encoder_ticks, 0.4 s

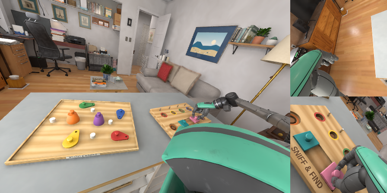R joints 92 137 -93 74 139 -66 -74, 123 -738 60, 1 -1 -100, 100 -3 1, 6, tips 15 32 124, 16 61 125, 6 45 63, -10 43 56, -22 42 51. L joints 126 55 -53 109 89 -116 51, 447 220 385, 0 0 -100, -100 0 0, 96, tips 15 12 123, 21 -106 124, 4 -106 125, -13 -107 122, -28 -104 102. Torso joints 151. Base. Head -55 20. Camera 178 -77 415, 43 -77 -47, -79 -57 21
3092,3606,985,2885,3633,1297,1206,6,15,32,124,16,61,125,6,45,63,-10,43,56,-22,42,51,3486,2671,1443,3286,3060,734,2627,96,15,12,123,21,-106,124,4,-106,125,-13,-107,122,-28,-104,102,151,0,0,2048,1420,2279

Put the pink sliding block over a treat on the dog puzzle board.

3096,3595,977,2868,3632,1291,1201,0,15,41,121,17,53,122,6,45,63,-10,42,56,-21,41,51,3485,2672,1443,3286,3060,734,2627,96,15,12,123,21,-106,124,4,-106,125,-13,-107,122,-28,-104,102,151,0,0,2048,1420,2279
